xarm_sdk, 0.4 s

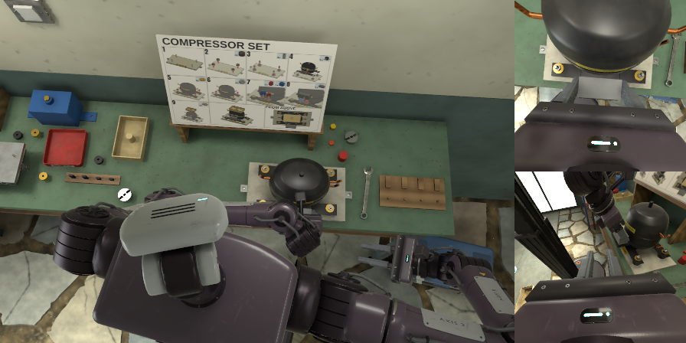R 247 -323 190, 0 92 -40, 100 0 0, 24. L 328 -138 95, 50 10 -86, 20 -98 0, 74. Base. Camera 12 -103 1339, 31 8 -95, 26 -97 0
right.set_servo_cartesian([246.7, -322.7, 190.4, 180.0, -66.3, 90.2])
right.set_gripper_position(185)
left.set_servo_cartesian([327.7, -138.4, 95.3, 179.8, -31.0, 11.7])
left.set_gripper_position(575)
base.move(0.0, 0.0, 0.0)

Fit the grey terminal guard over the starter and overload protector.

right.set_servo_cartesian([247.7, -323.6, 190.4, 180.1, -66.4, 90.1])
left.set_servo_cartesian([327.6, -137.8, 89.6, 179.8, -30.2, 11.6])
left.set_gripper_position(531)
